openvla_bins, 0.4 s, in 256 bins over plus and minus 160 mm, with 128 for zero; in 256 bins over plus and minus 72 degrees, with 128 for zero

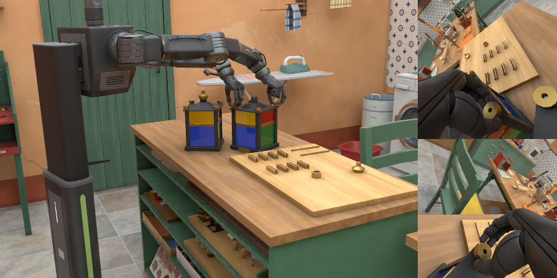R 278 -153 1955, 3 96 27, 90 9 -42, 23, tips 10 21 104, 19 56 105, 5 58 105, -8 34 51, -18 33 47. L 100 -144 1944, 2 96 26, -62 -19 76, 22, tips 13 -23 104, 19 -58 106, 5 -58 104, -8 -34 51, -18 -33 46. Base. Camera 572, -3 -96 -26

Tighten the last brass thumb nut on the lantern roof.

127 128 128 126 58 109 86 129 126 128 128 129 128 128 129 128 128 128 128 128 128 128 127 129 127 126 59 109 87 128 130 128 128 127 128 128 128 128 128 128 129 128 128 128 128 128 128
